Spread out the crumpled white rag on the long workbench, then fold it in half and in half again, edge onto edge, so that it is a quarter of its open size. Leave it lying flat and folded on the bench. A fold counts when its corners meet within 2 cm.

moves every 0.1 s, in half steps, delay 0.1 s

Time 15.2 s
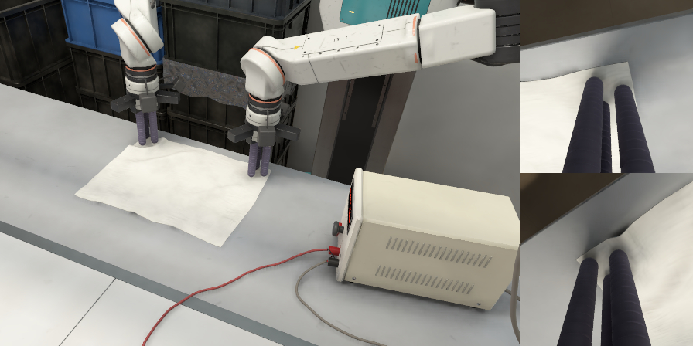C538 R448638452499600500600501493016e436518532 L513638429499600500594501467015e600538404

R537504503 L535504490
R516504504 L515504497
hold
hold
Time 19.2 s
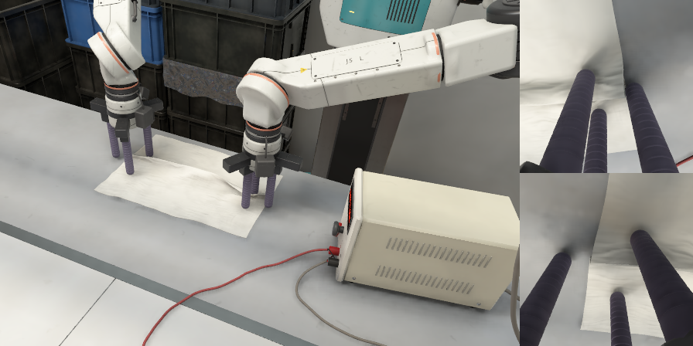C538 R442638431500600500577500563062e437519513 L511638405500600500593500465036e604542402

R509504500500500500490 L495504504
R509504500502500501490 L495504504498500499490
R509504500502500501490 L495504504500500500490
R509504500500502500490 L496504502500500500493
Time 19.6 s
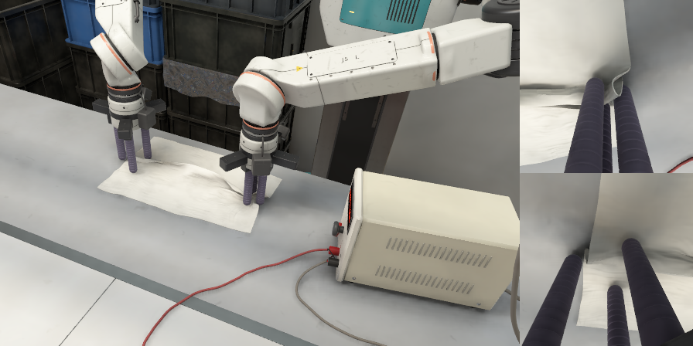C538 R444638431500600500577500564042e437518511 L509638406500600500593500464012e603542402

R506504501500502500490 L496504502500500500494
R505504503500500500490
R502504504502500501490
R502504504502500501490
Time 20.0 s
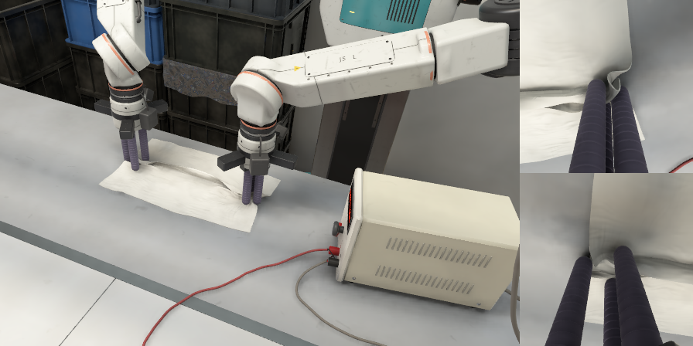C538 R445638430500600500577500563022e437518511 L509638406499600500594500465009e602542403

R501504503500500500491
R501504503500500500491
R500504504502500501494
R502504504502500501495
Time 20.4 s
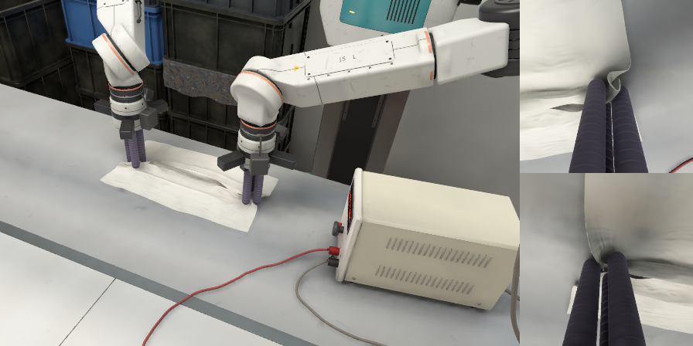C538 R445638430500600500577500563010e437518511 L509638406499600500594500465009e602542403

R502504504500500500495 L503504502
R502504504500500500495
R501504503500500500495
hold
L503504502500500500495
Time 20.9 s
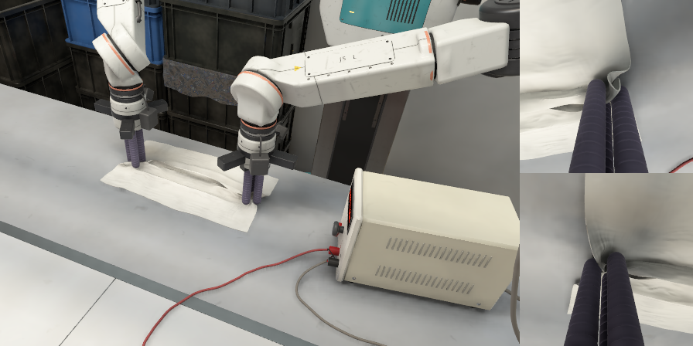C538 R445638430500600500577500563010e438518511 L509638406499600500594501465009e602542403

R501502503491500504500 L502502501492500502500
R501498503478500511500 L500498500477500508500e501484498
R501494503468500512500e487514564 L500492500466500511500
R503490499465500513500 L500490500464500512500
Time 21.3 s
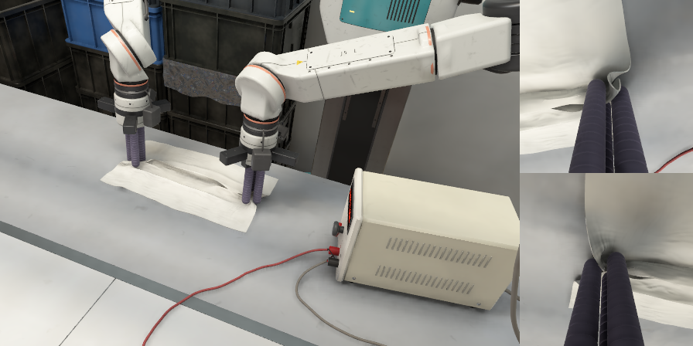C538 R444638430495599490577510563009e437518515 L508638406495599489594500465009e602540403

R503484499465500513500 L500484500465500513500
R504478498465500513500e488546585 L501476498465500513500
R504470498465502513500e494554584 L501470498468500512500e489470507
R501464498468502512500e501554576 L500464500471500511500
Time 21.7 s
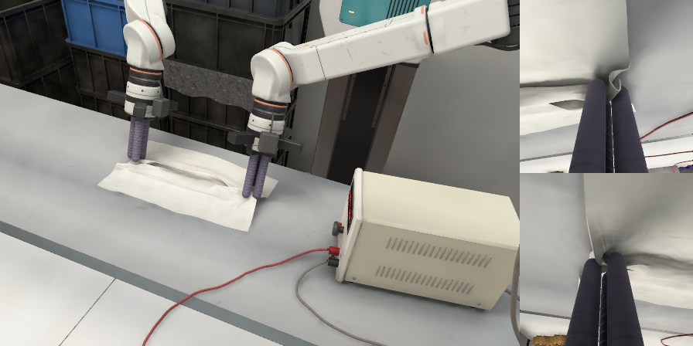C538 R445634430486593465575533557009e434525534 L508634406486592463593500465009e601531404

R503462499473500510500 L500462500473500510500
R503460499476500510500 L500462500476500510500
R504460498476500510500 L503462499477500508500
R502456497477500508500 L502456497477500508500
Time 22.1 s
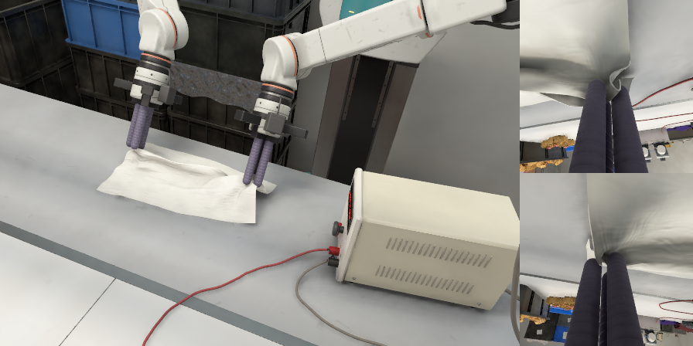C538 R445626429480582447572549549009e435540552 L508626405479582446593501464009e599524406

R496438491479500509500 L497438489478500506500e493466512
R490426481482500508500 L494426478481500505500e505464507
R489442466488500505500 L490442465488498505500e508476502
R486466455494500503500 L487468454e508494498
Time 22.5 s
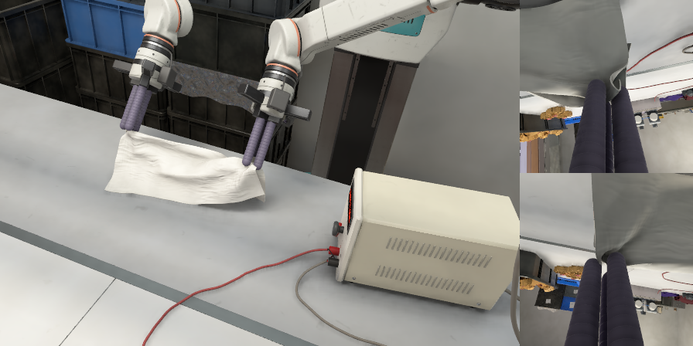C538 R443613426475572435569560541009e440555563 L506613402475572435593500464009e598516408

R484480452 L485484450497500501500e507506495
R482486451 L483488449e506512494
R483492449e486412423 L483492449e504514493
R484496447e492432424 L483496449e501518494
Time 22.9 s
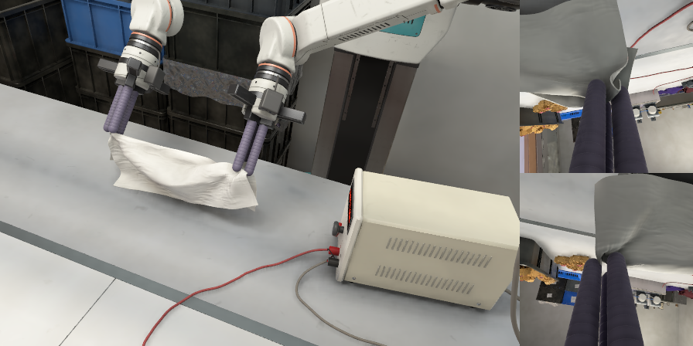C538 R439609415474571434568561540009e435537550 L502609390475571434594500465009e600515408

R484502447498500499500e498442423 L484500452e501520494
R489508459 L489510462e498524495
R495518484 L496520482
R511530525 L510530524
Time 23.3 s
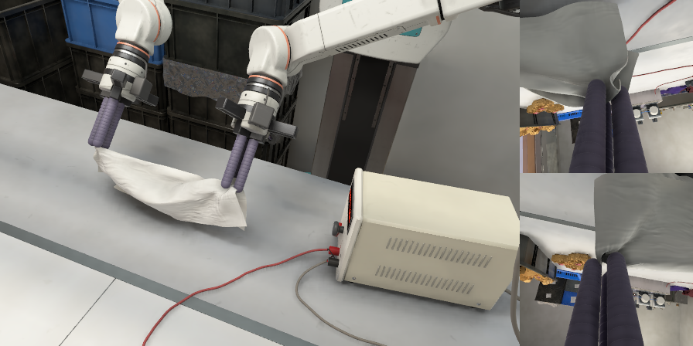C538 R435611405475571434569561539009e434525536 L499611381475571434594500465009e600519406

R523538561 L523538561
R525542574 L527542575e484516505
R526546572 L527546570e482524504
R525550565 L528552564e482526504
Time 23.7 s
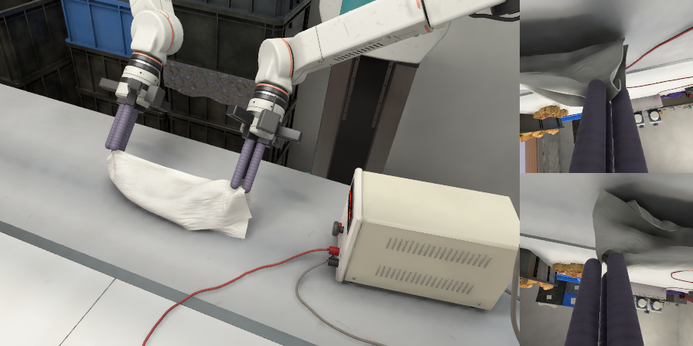C538 R440620417475570434569561539009e434534545 L503620393475570434593500464009e597521407

R525552562503500499500 L527552561503500499500
R525546562508500498500 L527548561508500498500
R524538564511500497500 L526538560512500495500
R523524561515500494500 L524524559515500494500e496516500
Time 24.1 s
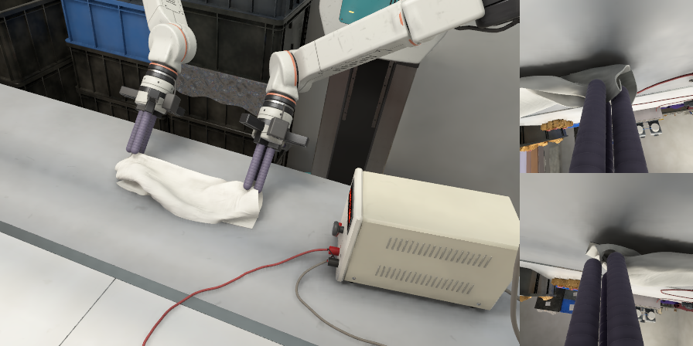C538 R445631430476573436569559541009e438548558 L509631406475573436593500464009e594526408

R520512555515500494510 L522512554515500494510
R511502534509500496504 L517502530509500496504
R501494514503500499518 L510496510503500499518
R499490506 L507492504
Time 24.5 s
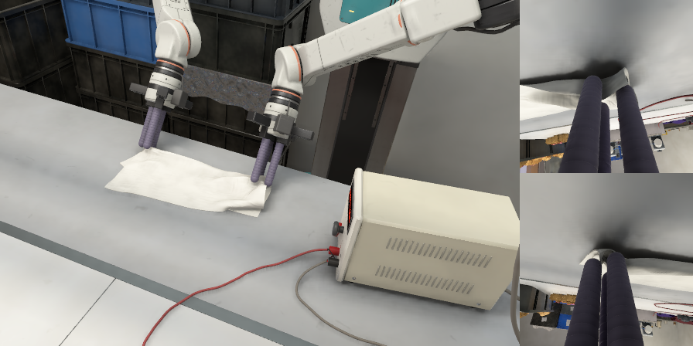C538 R448634440478579442571553546013e443556569 L512634415478579442593500464019e593527408

R499492506502500501525 L507492504500500500522
R499490506 L509492505
R500486509503500499500 L510486506503500499500
R502470524511500497500 L517468519511500497500
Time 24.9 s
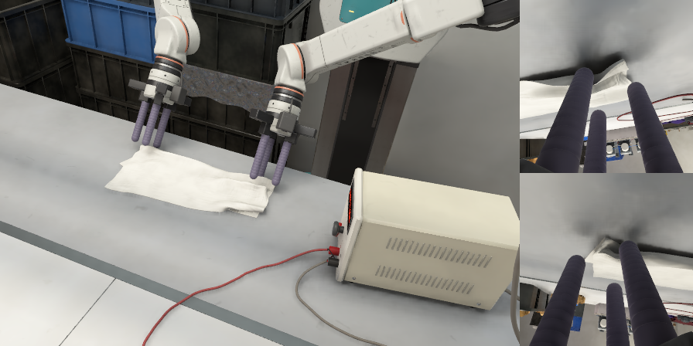C538 R447632441478579443571553546040e444557571 L514633416478579443593500464040e594525408

R505450540520500493500 L525452533520500493500e533470491
R505444544524500490500 L527446534526500491500e545472486
R498448536528500491500 L528446523529500489500e550476485
R491450527531500490500 L527450513530498487500e550482485
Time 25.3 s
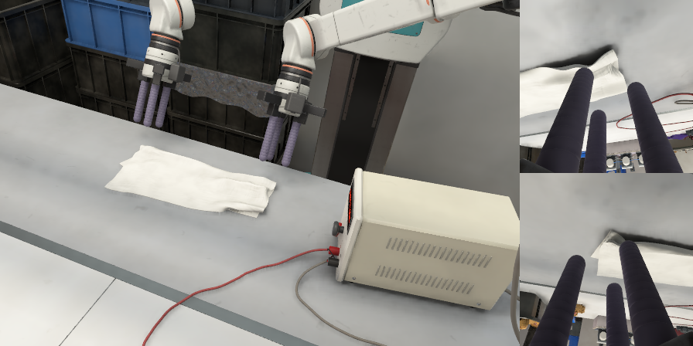C538 R447623449483588455574542553040e447558575 L519622422482588455593501464040e601519406

R488452521532500488500 L526454508530498487500
R488454521532500488500 L526456508529500489500
R488452521531500490500 L525454509529500489500
R494462515523502492500 L519464506523500492500
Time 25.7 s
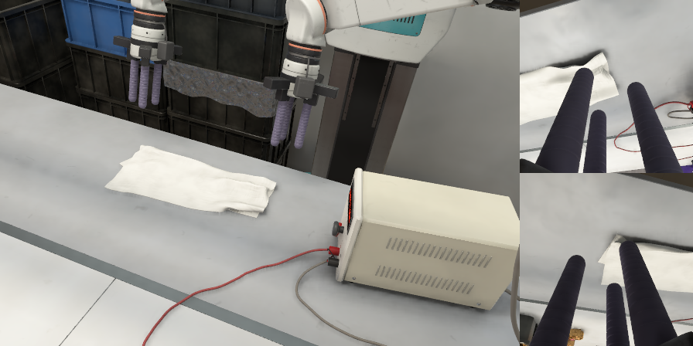C538 R445613454491597476576522561040e442552568 L524613424491597476593500464040e613515403

R499480506 Le515506494
R501494503503500499500 L503498502503500499500
hold
R502498501502500501495 L502498501500500500495
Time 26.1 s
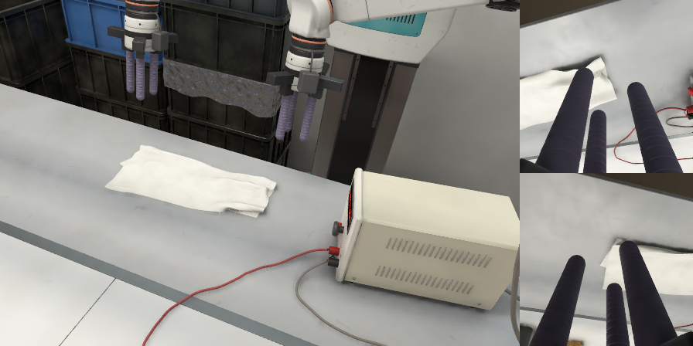C538 R444609455494598483577515562040e440548564 L526609424493598484593500464040e617515402

R496510482501492503500 L493512480498508499500
R489532455497478505491 L476532445495522497490e489544491
R485546437496468507500 L464546425493532496500e483560490
R484548431497466510495 L462550421493534496495e482564492
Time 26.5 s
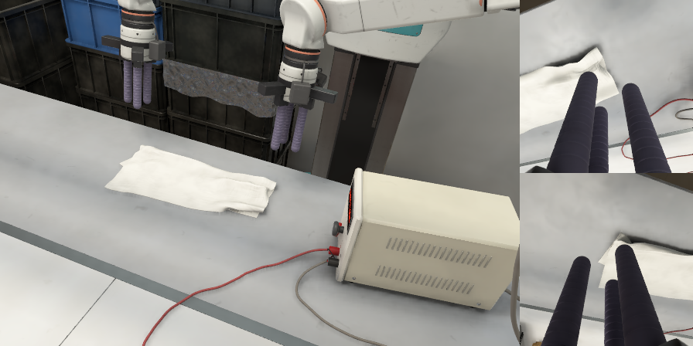C538 R442614449493598482569517570030e438545559 L522614417493598482589498454030e616519401

R483546433497466510500 L464546422490534497500e482562495
R484544436495466509495 L464546422490534497495e478560499
R485544434494466510500 L463546424490532497500e478558502
R485546434496466511500 L464546422490532497500e472558505
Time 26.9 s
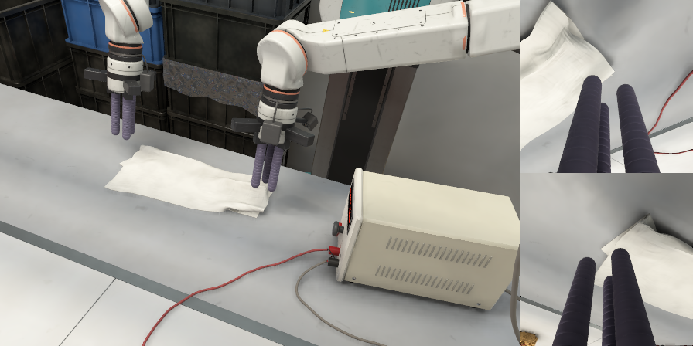C538 R438625434492597479548523585020e434536544 L513625399492597479574491433020e612532400

R489532450496476507500 L473534441492526498500e479542504
R497512477496490502500 Le490520501
L500498500
R504494505
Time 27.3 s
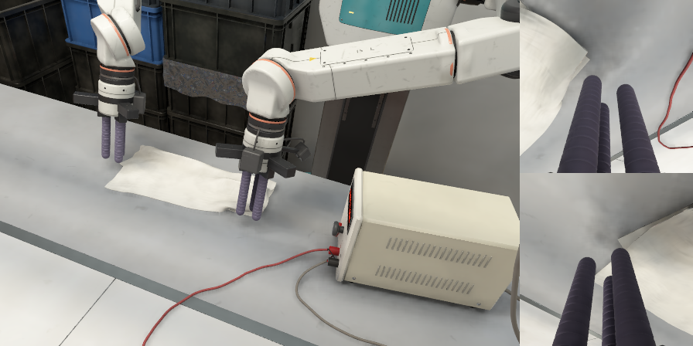C538 R435632425491597476534525590020e433533532 L508632389491597477564488424020e608540400

R503496502499500502500 L502496501
hold
hold
L500498500
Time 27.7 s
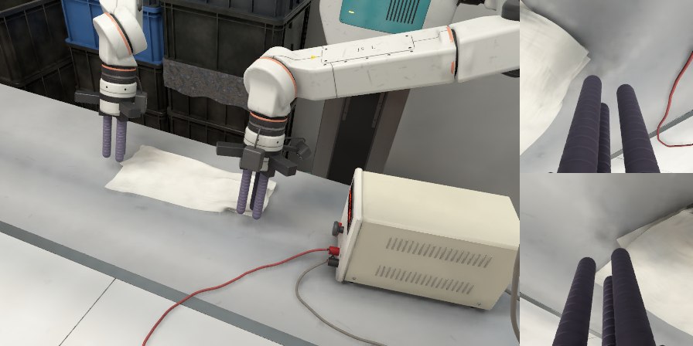C538 R436631425490597476534526590020e433533532 L508631389490597476564488424020e608540400

hold
L502498501
hold
R502496501
R502500501 L502502501
R503516499 L505518503
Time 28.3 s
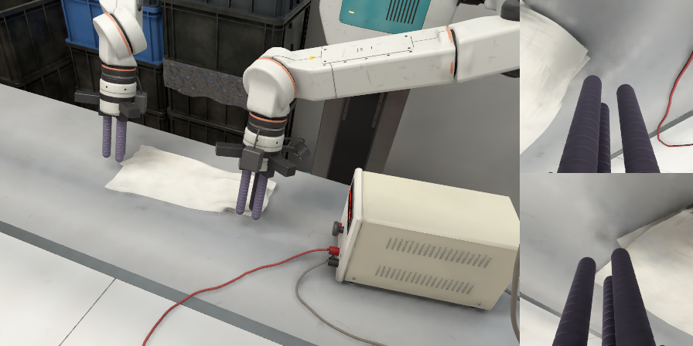C538 R436631425490597476534526590020e433533532 L508631389490597476564488424020e608540400

R506530497 L509530505
R504522498 L508522509
R503508499 L506508515
R502504504 L505504512e495512502
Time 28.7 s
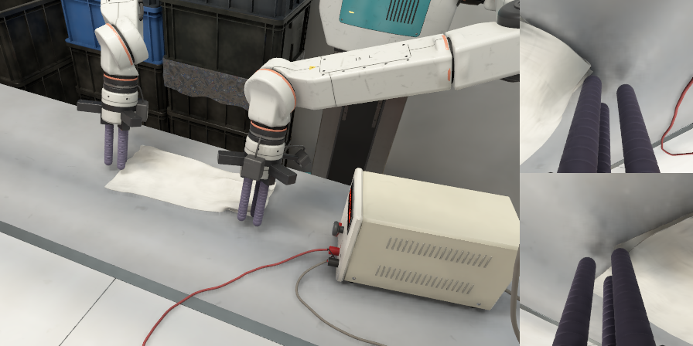C538 R436636424490597476534526590020e433534529 L509636390490597476564488424020e608542400

R502506504 L504506505
R502504501
hold
L502504501
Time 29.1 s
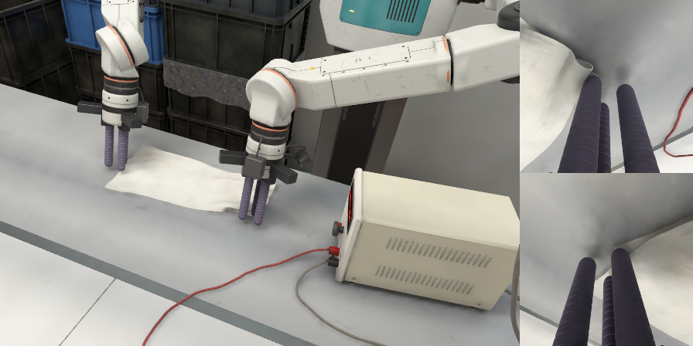C538 R436637425490596475534526590020e433533529 L509637392490597476564488424019e608543400

hold
R503504506 L504504505
R509504521 L511504525
R517504539 L518504545e505498498
R520504550e500520544 L522504554e504498498
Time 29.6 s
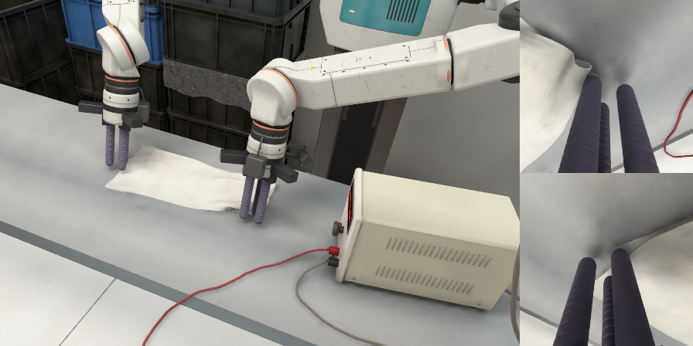C538 R437637426490596476534526590020e433534531 L510637393490597476564488424019e609542400

R520504550 L522504554e501494498
R518504549 L523504552e501494498
R517504547 L522504551e501498498
R519504548 L523504552e498498499
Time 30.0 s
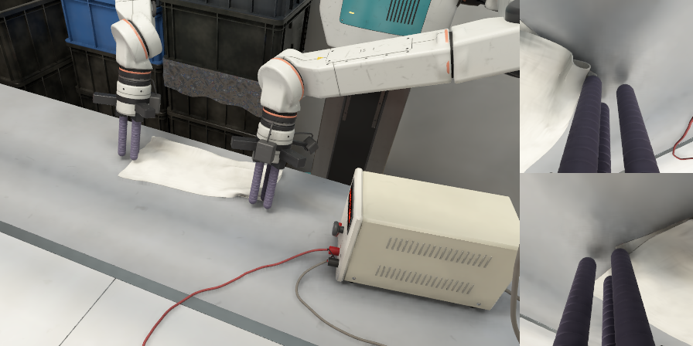C538 R440637436490596475534527590020e434538542 L514637405490596476564487424019e610540400

R521504549 L523504552
R518504549 L523504552
R518504549 L522504554
R519504548 L522504554
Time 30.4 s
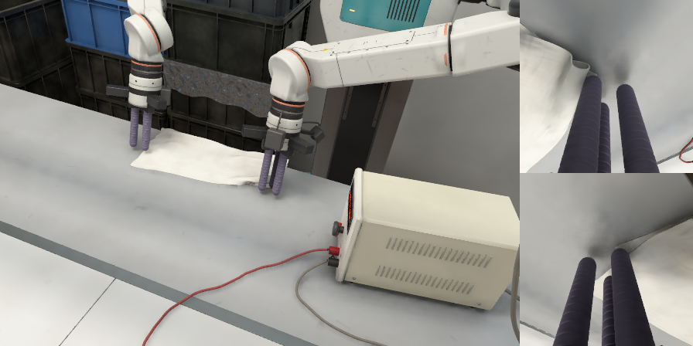C538 R444637446490596475534527590020e436542553 L519637415490596476564488424019e610538400

R519504548 L522504551e495502502
R519504548e520528550 L522504551e494508503
R519504543 L521504549e488504505
R512504527 L515504531e495502502
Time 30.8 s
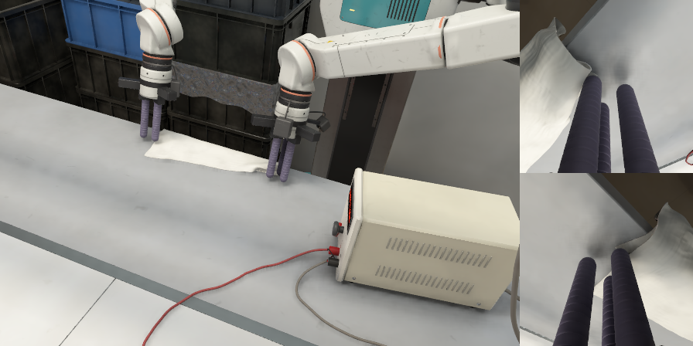C538 R448637455490596475534527590020e440548565 L523637426490596476564488424019e609536400

hold
hold
hold
hold
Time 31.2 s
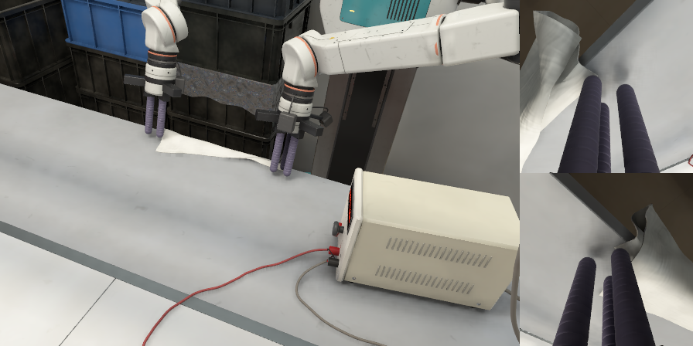C538 R449637459490596475534526590020e442550568 L524637430490597476564488424019e608536400

hold
R501504503
hold
hold
